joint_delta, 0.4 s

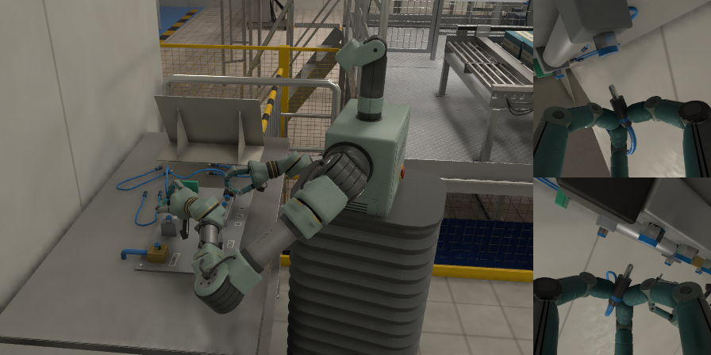R joints 19 46 -47 132 4 -46 -20, 498 -112 109, 85 50 -19, -49 87 9, 7, tips 0 -17 132, 5 6 130, -7 6 130. L joints 42 41 -60 117 13 -48 -8, 595 86 133, 84 -49 -23, 44 87 -21, 7, tips 0 14 132, 4 -9 131, -8 -9 131. Torso joints 437. Base. Camera -172 1264 912, 31 -83 -46, -93 -36 0

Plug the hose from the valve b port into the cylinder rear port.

R492497502492488513500493t500521486i490484484m510482486 L484496504489475518498496t500482487i485515481m518515482 B500500500
